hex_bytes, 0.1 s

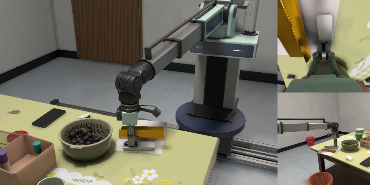R -40 606 900, 0 100 0, -7 0 -100, 9. Camera 637, -1 42 91, 100 2 0

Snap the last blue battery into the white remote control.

8008007E1800800800EFF
